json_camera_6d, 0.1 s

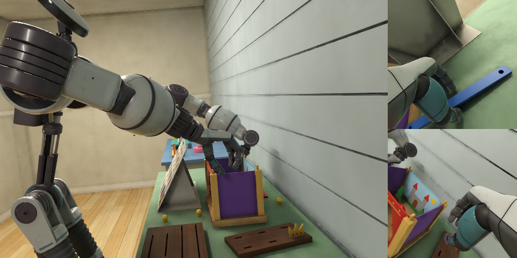R 110 125 1034, 35 91 24, 82 -42 38, 27, tips 22 34 153, 30 81 155, 6 81 154. L 191 280 1569, 9 100 1, 99 -9 4, 45, tips 21 -25 153, 30 -90 155, 6 -91 155. Base. Camera 1252, -9 -99 -11
{"right": {"position": [0.110, 0.125, 1.034], "rotation": [-0.447, -0.059, 0.893, 0.822, -0.421, 0.383], "gripper": 0.027, "thumb": [0.022, 0.034, 0.153], "index": [0.030, 0.081, 0.155], "middle": [0.006, 0.081, 0.154]}, "left": {"position": [0.191, 0.280, 1.569], "rotation": [-0.045, -0.004, 0.999, 0.995, -0.091, 0.045], "gripper": 0.045, "thumb": [0.021, -0.025, 0.153], "index": [0.030, -0.090, 0.155], "middle": [0.006, -0.091, 0.155]}, "base": [0.000, 0.000, 0.000]}

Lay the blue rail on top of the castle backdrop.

{"right": {"position": [0.110, 0.125, 1.034], "rotation": [-0.447, -0.059, 0.893, 0.822, -0.421, 0.383], "gripper": 0.027, "thumb": [0.022, 0.034, 0.153], "index": [0.030, 0.082, 0.154], "middle": [0.006, 0.081, 0.154]}, "left": {"position": [0.191, 0.280, 1.569], "rotation": [-0.045, -0.004, 0.999, 0.995, -0.091, 0.044], "gripper": 0.036, "thumb": [0.021, -0.029, 0.153], "index": [0.030, -0.084, 0.155], "middle": [0.006, -0.087, 0.155]}, "base": [0.000, 0.000, 0.000]}
